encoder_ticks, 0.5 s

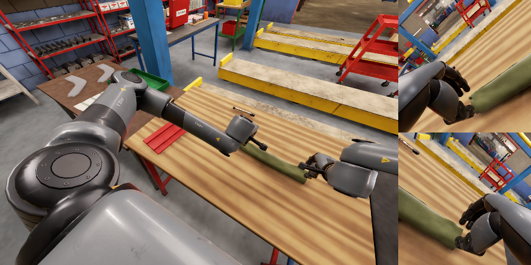R joints 101 67 -120 113 -138 45 -80, 550 -189 97, 10 0 -100, 99 -8 10, 24, tips 17 28 123, 25 68 125, 6 69 124, -15 69 121. L joints 68 56 -93 116 23 -62 95, 572 66 97, 10 0 -99, -99 9 -10, 27, tips 17 -25 123, 26 -69 125, 6 -69 124, -13 -40 67. Torso joints 750. Base. Camera 116 40 621, 55 34 -76, 52 -85 0
3201,2812,688,3335,483,2561,1135,24,17,28,123,25,68,125,6,69,124,-15,69,121,2822,2683,995,3369,2310,1339,3127,27,17,-25,123,26,-69,125,6,-69,124,-13,-40,67,750,0,0,2048

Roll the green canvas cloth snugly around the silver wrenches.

3120,2751,717,3323,353,2619,1244,28,17,24,124,25,69,125,6,69,125,-15,69,121,2772,2630,968,3305,2194,1360,3190,28,17,-24,123,26,-69,124,6,-69,124,-13,-40,67,751,0,0,2048
